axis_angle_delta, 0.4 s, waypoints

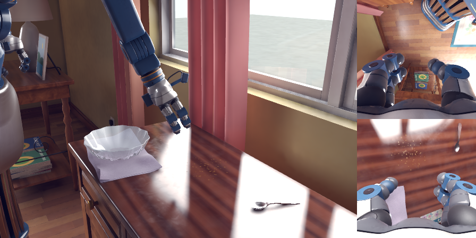R 172 -648 156, 3 -44 -90, -86 -47 21, 69, tips 0 -45 116, 15 46 117, -15 46 118. L 380 3 224, 9 -10 -99, -70 70 -13, 40, tips 0 32 116, 15 -31 118, -15 -30 118. Camera -658 -856 483, 91 22 -35, 23 -97 0

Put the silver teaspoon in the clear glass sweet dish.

right position: -4.2 -10.7 -2.4; rotation: -0.44 -0.49 -0.76 16.0; gripper: 7.0; thumb: 0.0 -0.2 -0.1; index: 0.0 0.0 -0.1; middle: 0.0 0.0 -0.1
left position: 0.0 0.0 0.0; rotation: -0.15 -0.91 -0.38 0.1; gripper: 4.0; thumb: 0.0 0.0 0.0; index: 0.0 0.0 0.0; middle: 0.0 0.0 0.0
